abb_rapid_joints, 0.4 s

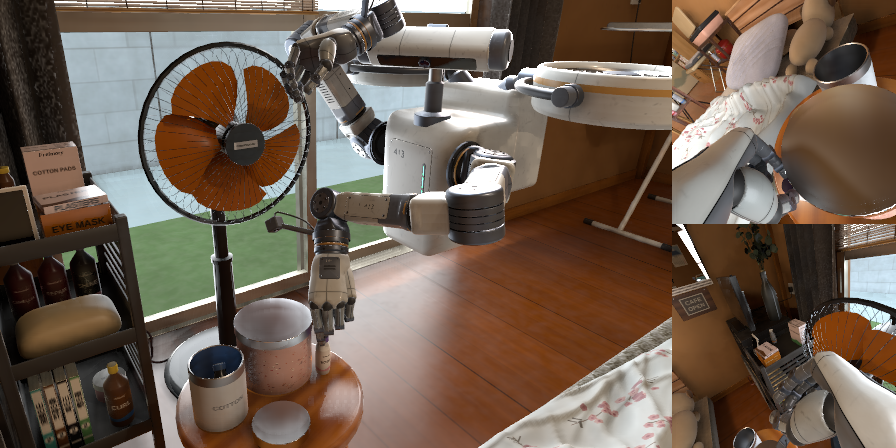R joints 146 16 -81 100 -94 103 -32, 389 32 779, 61 47 -64, 64 -77 4, 8, tips 15 35 124, 21 58 125, 4 58 125, -13 59 122, -27 61 109. L joints 96 38 -103 114 62 -104 128, 441 172 384, -1 1 -100, -59 -81 0, 5, tips 15 -31 124, 16 -60 125, 7 -44 70, -10 -40 63, -22 -40 56. Torso joints 8. Camera 829 762 885, -53 -75 -39, -82 57 1
T_ROB_R: MoveAbsJ [145.7,15.7,-80.9,100.3,-93.9,103.5,-31.6], vmax, fine, tool0;
T_ROB_R: g_MoveTo 7.7;
T_ROB_R: Set_thumb [15.1,35.4,124.4];
T_ROB_R: Set_index [21.0,58.1,125.2];
T_ROB_R: Set_middle [4.0,58.2,124.9];
T_ROB_R: Set_ring [-12.5,59.2,122.0];
T_ROB_R: Set_little [-27.5,61.1,109.4];
T_ROB_L: MoveAbsJ [96.0,38.0,-103.3,113.7,62.0,-103.6,128.2], vmax, fine, tool0;
T_ROB_L: g_MoveTo 5.4;
T_ROB_L: Set_thumb [14.9,-31.4,123.9];
T_ROB_L: Set_index [15.9,-60.0,125.3];
T_ROB_L: Set_middle [6.7,-43.6,70.4];
T_ROB_L: Set_ring [-10.1,-39.8,62.5];
T_ROB_L: Set_little [-21.5,-39.6,56.2];
Set_torso [8.1];

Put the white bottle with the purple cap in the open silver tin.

T_ROB_R: g_MoveTo 8.0;
T_ROB_R: Set_thumb [15.1,35.1,124.5];
T_ROB_R: Set_index [21.0,57.9,125.0];
T_ROB_R: Set_middle [4.0,58.5,124.5];
T_ROB_R: Set_little [-27.4,61.1,109.4];
T_ROB_L: MoveAbsJ [110.0,39.4,-107.9,117.6,71.5,-102.8,128.0], vmax, fine, tool0;
T_ROB_L: g_MoveTo 0.0;
T_ROB_L: Set_thumb [15.9,-42.9,120.3];
T_ROB_L: Set_index [17.4,-50.1,122.0];
T_ROB_L: Set_middle [6.7,-43.7,66.4];
T_ROB_L: Set_ring [-10.1,-40.3,58.6];
T_ROB_L: Set_little [-20.7,-40.6,53.5];
